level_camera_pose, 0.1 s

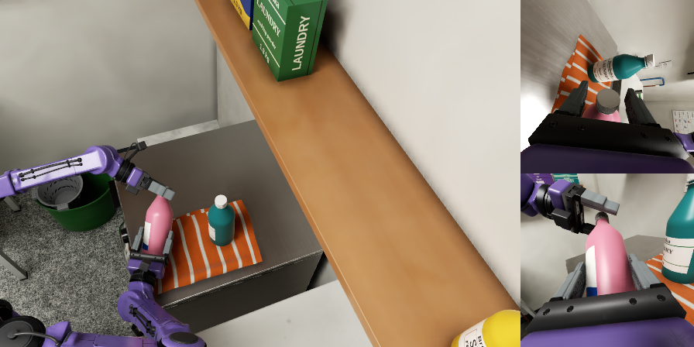R -226 1129 567, 11 0 99, 99 0 -11, 76. L -199 1071 674, 86 46 -20, 26 -75 -61, 67. Camera 1235, 6 82 58, 100 -7 0
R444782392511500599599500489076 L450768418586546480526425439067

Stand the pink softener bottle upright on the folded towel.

R443782392511499599599500489066 L450768418586546480526425439027
